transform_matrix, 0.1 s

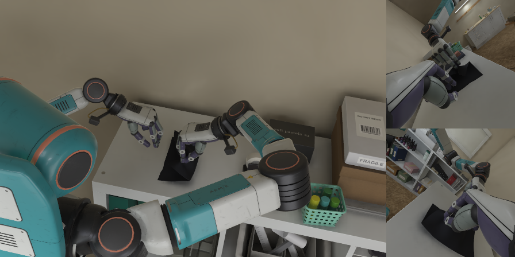R 478 -233 61, 0 21 -98, 0 98 21, 0, tips 16 42 122, 24 50 120, 5 51 124, -8 30 72, -17 31 64. L 516 -126 58, 0 -37 -93, -1 93 -37, 12, tips 15 -34 122, 23 -61 123, 6 -61 123, -9 -31 78, -18 -32 70. Camera -514 -384 1004, 76 10 -64, 20 -98 8
right matrix: -1.000 0.001 0.003 0.478 0.002 0.978 0.210 -0.233 -0.002 0.210 -0.978 0.061; gripper: 0.000; thumb: 0.016 0.042 0.122; index: 0.024 0.050 0.120; middle: 0.005 0.051 0.124; ring: -0.008 0.030 0.072; little: -0.017 0.031 0.064
left matrix: -1.000 -0.012 -0.005 0.516 -0.009 0.929 -0.369 -0.126 0.009 -0.369 -0.929 0.058; gripper: 0.012; thumb: 0.015 -0.034 0.122; index: 0.023 -0.061 0.123; middle: 0.006 -0.061 0.123; ring: -0.009 -0.031 0.078; little: -0.018 -0.032 0.070

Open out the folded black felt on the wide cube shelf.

right thumb: 0.017 0.058 0.115; index: 0.022 0.045 0.118; middle: 0.005 0.040 0.119; ring: -0.008 0.029 0.068; little: -0.016 0.030 0.060
left matrix: -1.000 -0.021 0.007 0.515 -0.022 0.927 -0.373 -0.157 0.001 -0.373 -0.928 0.048; ring: -0.009 -0.032 0.078; little: -0.018 -0.032 0.071
